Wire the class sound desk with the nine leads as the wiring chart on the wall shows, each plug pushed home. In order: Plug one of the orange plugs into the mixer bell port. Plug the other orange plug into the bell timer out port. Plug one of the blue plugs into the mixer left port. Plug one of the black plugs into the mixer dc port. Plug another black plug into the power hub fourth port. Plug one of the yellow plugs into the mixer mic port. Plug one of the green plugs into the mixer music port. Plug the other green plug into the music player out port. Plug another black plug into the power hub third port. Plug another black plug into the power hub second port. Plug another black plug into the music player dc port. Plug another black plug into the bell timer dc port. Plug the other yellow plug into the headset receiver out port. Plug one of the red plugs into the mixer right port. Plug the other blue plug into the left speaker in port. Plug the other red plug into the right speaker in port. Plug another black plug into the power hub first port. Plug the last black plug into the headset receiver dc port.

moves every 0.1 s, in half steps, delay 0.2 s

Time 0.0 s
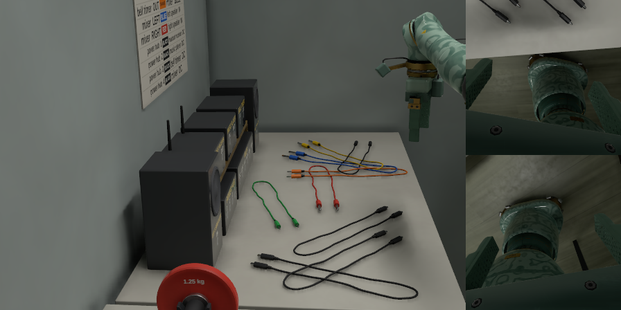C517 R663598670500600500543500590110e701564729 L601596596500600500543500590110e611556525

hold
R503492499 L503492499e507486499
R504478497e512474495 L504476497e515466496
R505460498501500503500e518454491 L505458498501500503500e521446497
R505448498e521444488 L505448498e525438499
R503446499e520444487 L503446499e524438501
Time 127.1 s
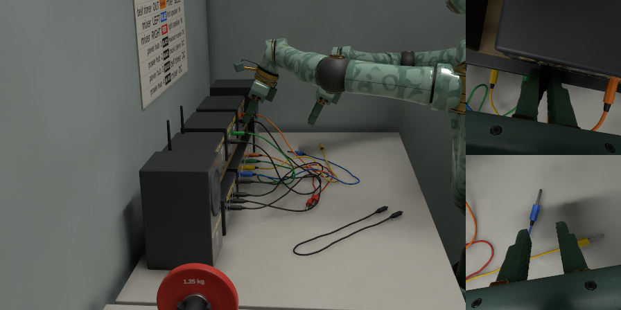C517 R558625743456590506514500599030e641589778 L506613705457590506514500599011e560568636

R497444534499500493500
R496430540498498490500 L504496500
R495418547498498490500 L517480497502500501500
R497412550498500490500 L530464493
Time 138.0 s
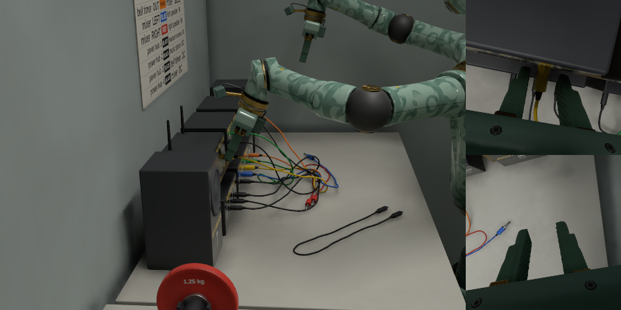C517 R555581770474596504514500599030e634559773 L494613621457590506514500599030e567573565

L524432492
L519414489
L504406491
L492408494500500500500
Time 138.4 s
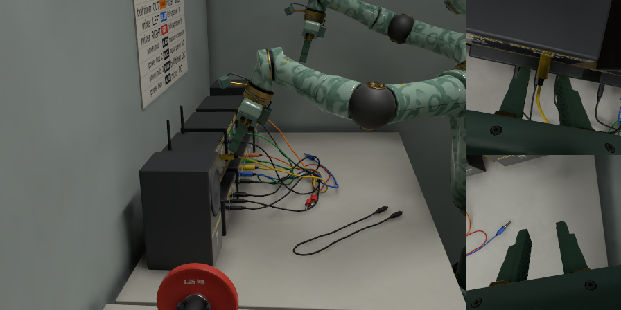C517 R555581769474596504514500599030e634559772 L498605620456590506514500599030e568570563

L488426496
L488448496
L493472496
hold
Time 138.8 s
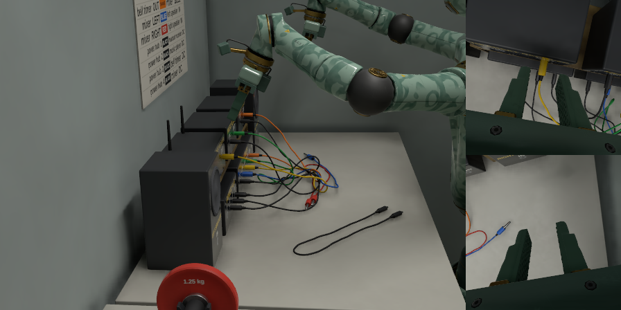C517 R555581770474596504514500599030e634559772 L497586618457590506514500599030e567564566

hold
hold
B500499504
B501498518
B502496536
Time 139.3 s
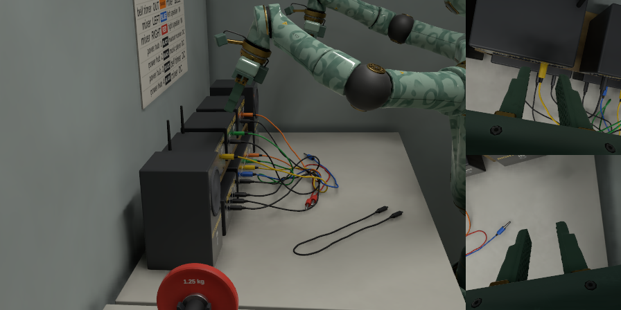C517 R555581769474596504514500599030e634559772 L496583618456590506514500599030e566562567

B502494550
B502494556
B503494557
B502495548
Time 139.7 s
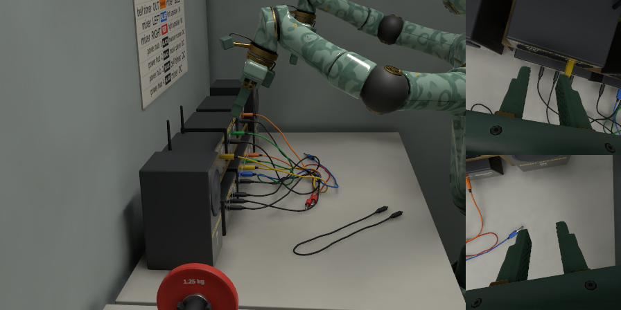C517 R544581758474596501504500600030e623559769 L500583602456590502504500600030e575562558

B501497534
hold
hold
hold
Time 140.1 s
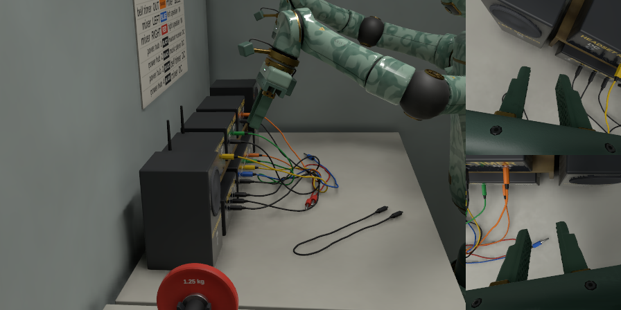C517 R530581740474597498490500599030e606559762 L509583578456590496490500600030e590562546

hold
hold
hold
hold
